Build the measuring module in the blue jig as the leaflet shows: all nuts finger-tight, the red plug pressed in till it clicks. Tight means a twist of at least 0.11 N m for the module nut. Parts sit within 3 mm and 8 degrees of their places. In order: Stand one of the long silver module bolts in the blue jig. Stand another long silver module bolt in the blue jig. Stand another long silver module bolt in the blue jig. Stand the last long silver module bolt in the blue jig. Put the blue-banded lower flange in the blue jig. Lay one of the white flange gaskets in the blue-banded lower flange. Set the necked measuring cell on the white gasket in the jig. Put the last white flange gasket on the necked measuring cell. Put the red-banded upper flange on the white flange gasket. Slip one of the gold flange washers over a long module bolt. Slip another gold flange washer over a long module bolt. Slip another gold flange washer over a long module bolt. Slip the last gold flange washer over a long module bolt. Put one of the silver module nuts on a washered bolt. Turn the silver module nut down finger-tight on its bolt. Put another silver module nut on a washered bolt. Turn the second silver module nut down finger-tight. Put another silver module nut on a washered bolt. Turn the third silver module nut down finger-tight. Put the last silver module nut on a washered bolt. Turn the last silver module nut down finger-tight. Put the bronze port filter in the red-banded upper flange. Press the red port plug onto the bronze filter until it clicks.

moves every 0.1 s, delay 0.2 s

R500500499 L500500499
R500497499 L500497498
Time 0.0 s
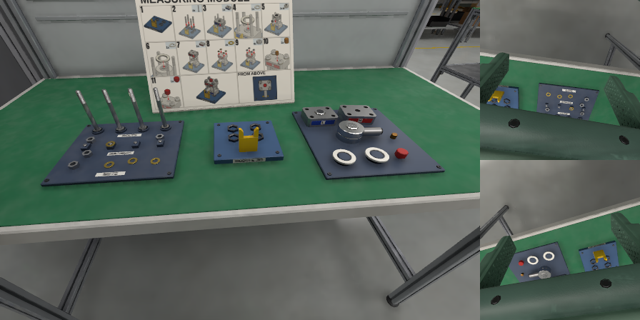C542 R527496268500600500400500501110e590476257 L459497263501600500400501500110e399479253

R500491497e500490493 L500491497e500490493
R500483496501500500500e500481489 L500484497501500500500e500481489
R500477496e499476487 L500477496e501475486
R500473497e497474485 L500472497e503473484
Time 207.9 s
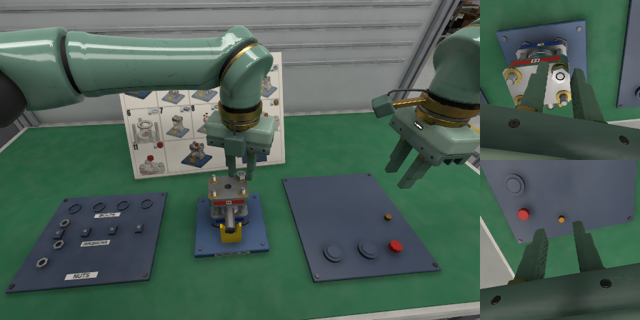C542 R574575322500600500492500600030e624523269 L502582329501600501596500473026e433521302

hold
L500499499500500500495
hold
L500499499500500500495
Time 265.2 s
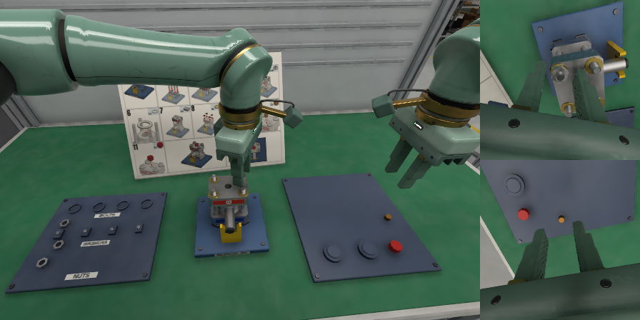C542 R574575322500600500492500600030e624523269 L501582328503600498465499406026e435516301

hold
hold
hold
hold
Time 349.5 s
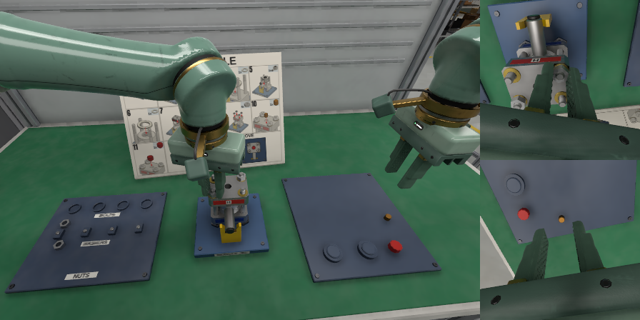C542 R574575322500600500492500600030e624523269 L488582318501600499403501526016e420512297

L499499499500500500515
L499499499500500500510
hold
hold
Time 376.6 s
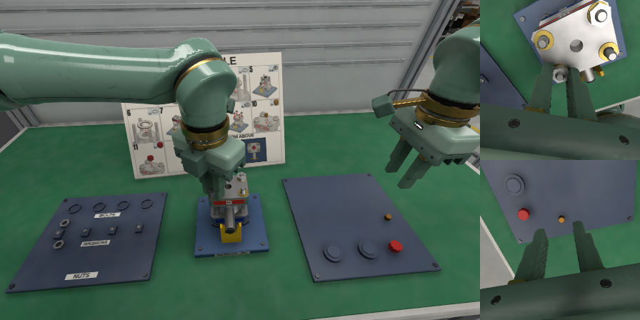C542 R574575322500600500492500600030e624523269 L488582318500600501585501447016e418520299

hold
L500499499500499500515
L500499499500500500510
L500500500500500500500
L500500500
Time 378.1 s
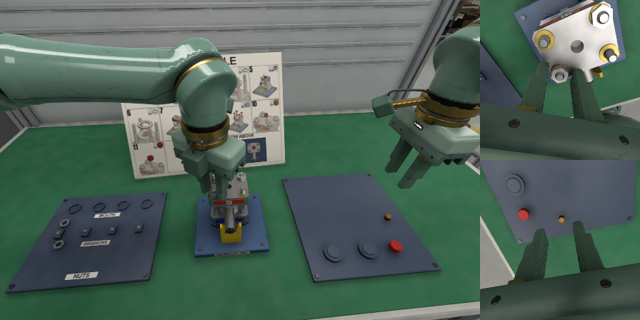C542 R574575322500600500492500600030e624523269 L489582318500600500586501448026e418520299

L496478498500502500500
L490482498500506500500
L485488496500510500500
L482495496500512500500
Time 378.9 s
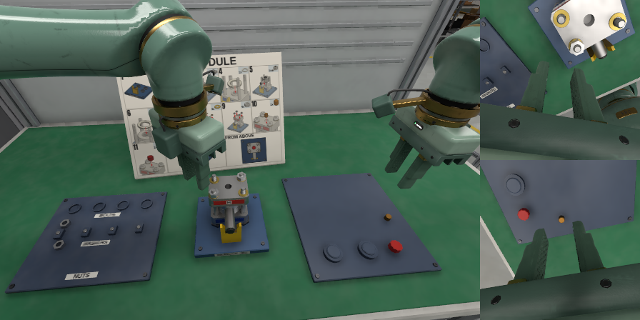C542 R574575322500600500492500600030e624523269 L481573316500600501575500434026e411514295

L472501495500518501500
L472502495500518500500
L471502494500518500500
L471501494500518500500
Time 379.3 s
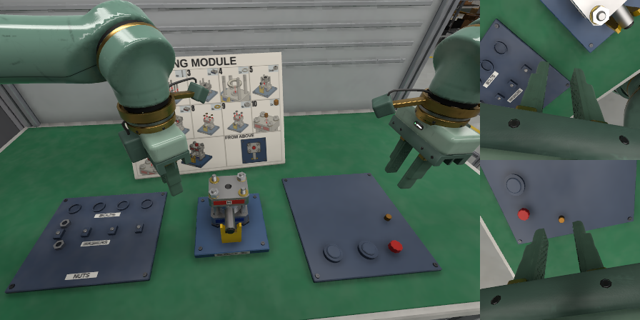C542 R574575322500600500492500600030e624523269 L469574315500600501556501417026e401514290

L472501494500518501500
L473502495500518501500
L473503496500518500500
L472503495499518500500
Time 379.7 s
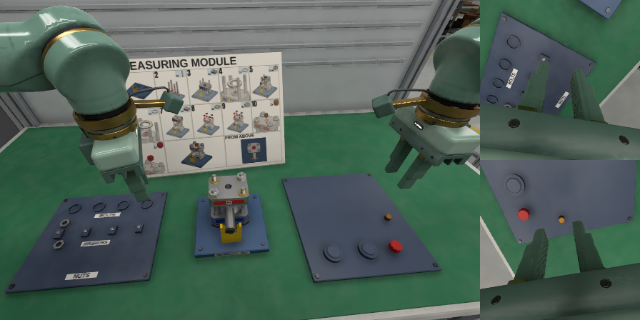C542 R574575322500600500492500600030e624523269 L457575312501600501531501405026e391515283

L471502495499518501500
L471502495500518501500
L472502495500518500500
L472502495500518500500
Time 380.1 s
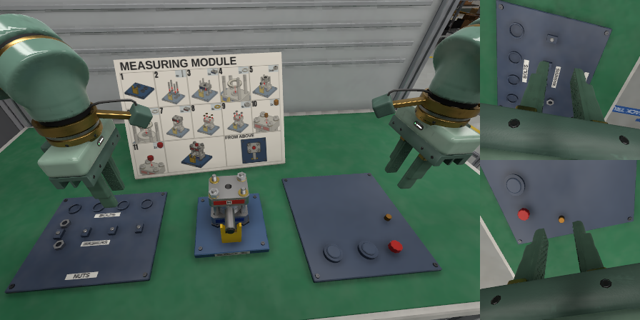C542 R574575322500600500492500600030e624523269 L445576311501600501504501400026e382517274

L472501495500518501500
L473501495500519501500
L473502495500519500500
L472502495500518500500
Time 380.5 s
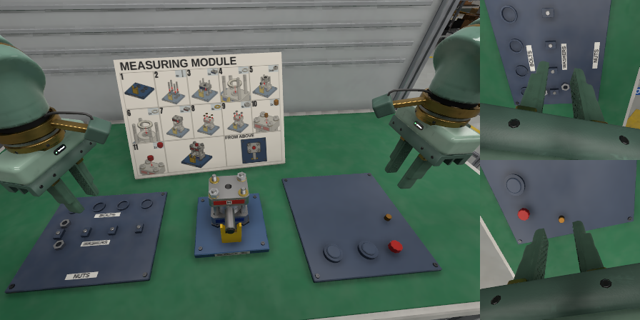C542 R574575322500600500492500600030e624523269 L432577309501600501477501403026e375519265

L472503495500518501503
L473507495500518501500
L474512495500518501496
L476520496500516500500
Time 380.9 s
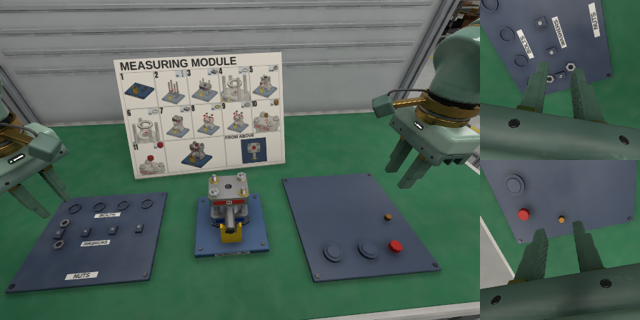C542 R574575322500600500492500600030e624523269 L420578307501600501451501413029e369523256

L480528497500513500500
L487532498500508501500
L494533499
L499531499
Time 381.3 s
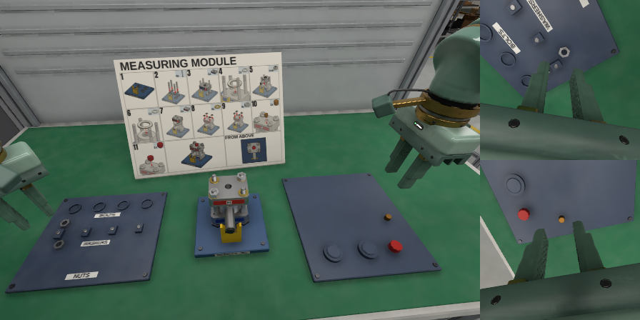C542 R574575322500600500492500600030e624523269 L410587306502600500432501427025e365529249

L500528499
L500520500
L501513500
L501506500
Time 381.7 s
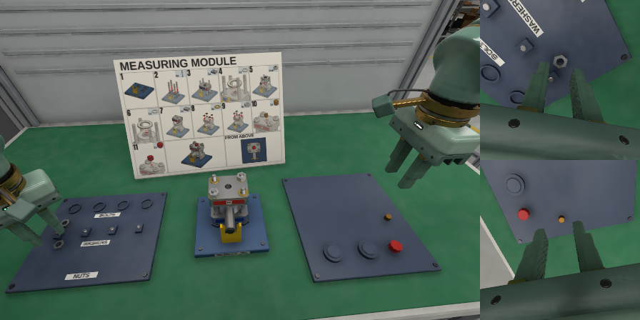C542 R574575322500600500492500600030e624523269 L408600305501600500430500428025e365533249

hold
hold
hold
L500501499
L500503499
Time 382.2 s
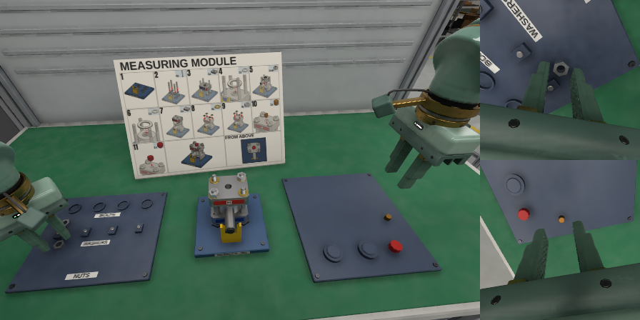C542 R574575322500600500492500600030e624523269 L409604305501600500430501428025e365534250

L500504499500501500500
L500503499
L500503499
L500503499
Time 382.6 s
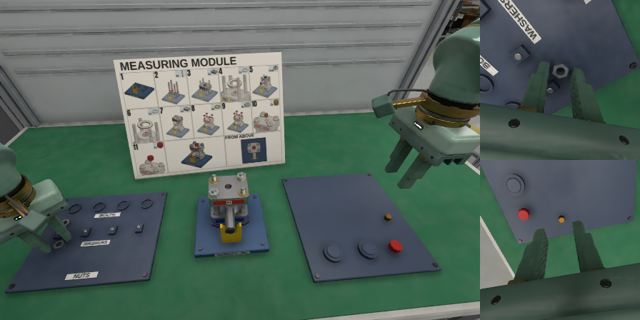C542 R574575322500600500492500600030e624523269 L409605305501600500430501429025e365534250

L500503499
L500503500
L500503500
L500502500
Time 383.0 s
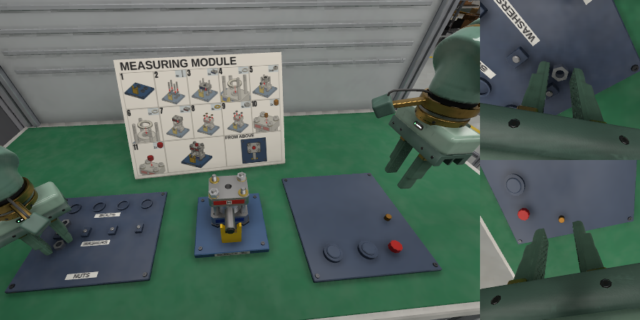C542 R574575322500600500492500600030e624523269 L409607305501600500430501429025e365535250

L500501499
hold
hold
L500500500
L500500500500500500475
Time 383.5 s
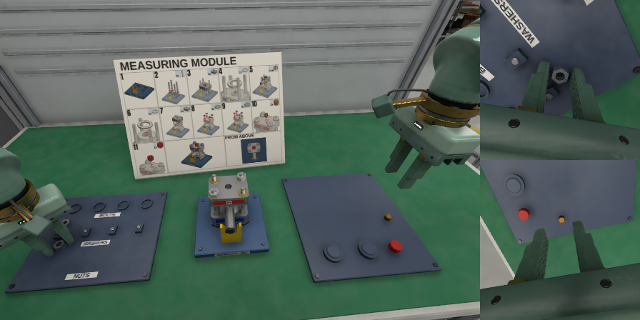C542 R574575322500600500492500600030e624523269 L409608305501600500430501429025e365535250

hold
hold
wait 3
L500493500
L499488500
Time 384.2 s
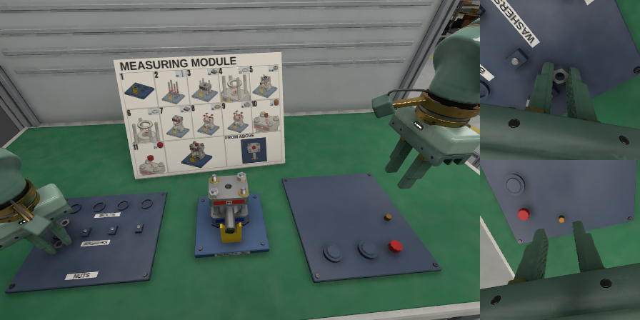C542 R574575322500600500492500600030e624523269 L409608305501600500430501429016e365535250

L499485499501499500500
L500484499
L500483499500497500500
L500482499499494500500
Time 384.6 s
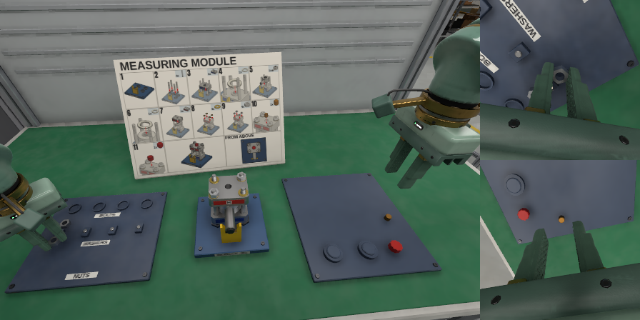C542 R574575322500600500492500600030e624523269 L408603305501600501430501428016e365535249

L500478499500491500500
L501472500500488500500
L502466500500485500500
L504463500499483500500
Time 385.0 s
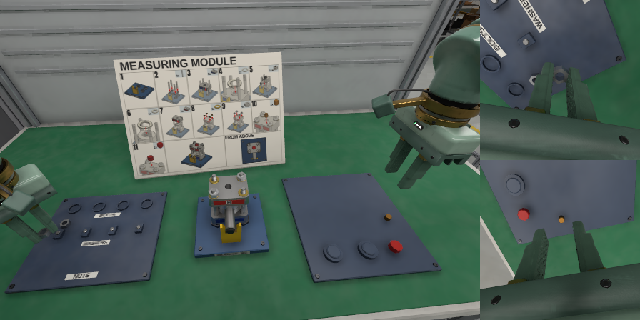C542 R574575322500600500492500600030e624523269 L408594305501600501438501421016e365533248

L509465501499482500500
L516469503500482500500
L527477504500482500500e510481519
L537485505500483500500
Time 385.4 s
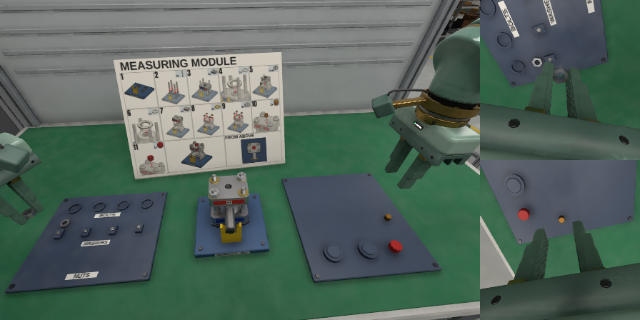C542 R574575322500600500492500600030e624523269 L411579305501600501460501408016e365529249

L544492506500484500500
L548497507500485499500
L549499508500486499500
L550500508501486499500
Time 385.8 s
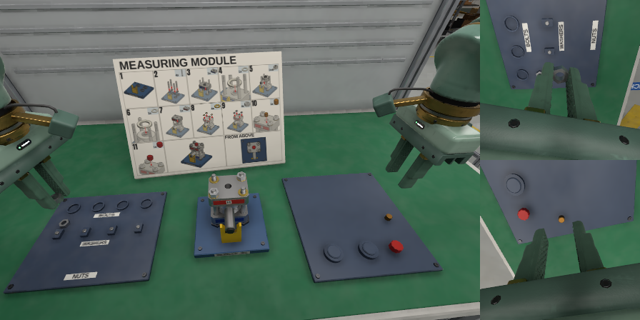C542 R574574321500600500492500600030e624523269 L428573307499600501485501401016e371521260

L551500507501486499500
L552500507500486499500
L551500507500485499500
L549500508501485499500
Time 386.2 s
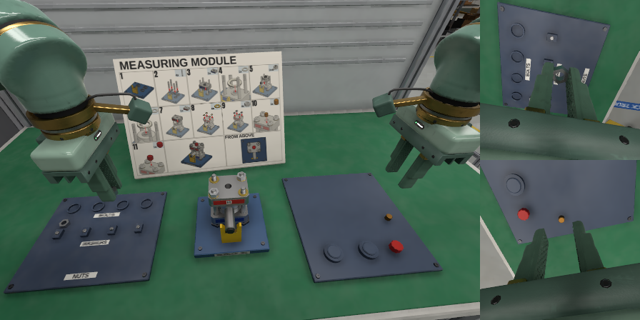C542 R574574321500600500492500600030e624523269 L449573310499600501506501400016e384517276

L548499509501486499500
L549499509501486499500
L550500508500486499500
L549499507500486499500
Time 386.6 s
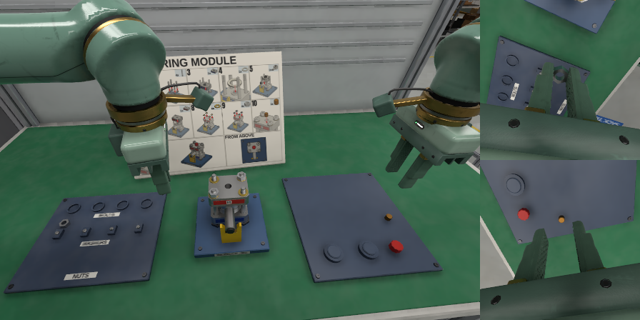C542 R574574321500600500492500600030e624523269 L471572314499600501528501404016e400515290

L545499507501486499500
L541498507501488499500
L534499506501491499500
L526501504501493499500
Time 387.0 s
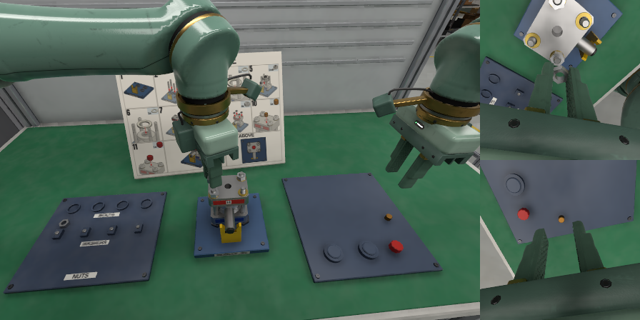C542 R574575321500600500492500600030e624523269 L491572317499600501547501412016e419515298

L518506503501494499500
L512511502500496500500
L506513501500498500500
L502511500
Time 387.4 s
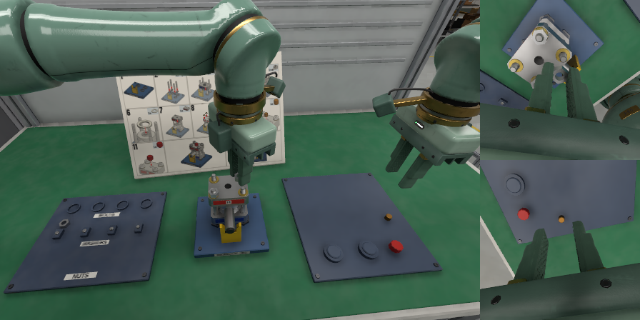C542 R574575321500600500492500600030e624523269 L501573319500600501556501417016e430516301

L500506499
hold
hold
hold
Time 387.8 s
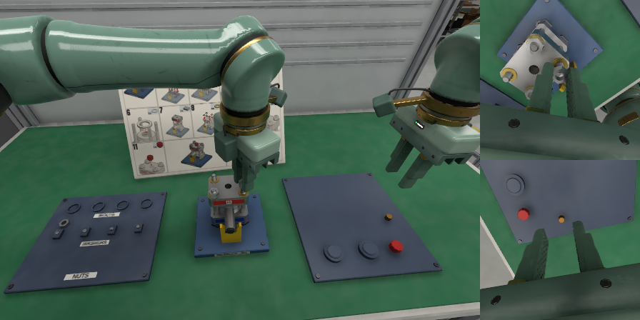C542 R574574321500600500492500600030e624523269 L502577319500600501557501418016e432519302

hold
L499501500
L500502500
L500502500
L500502500
hold
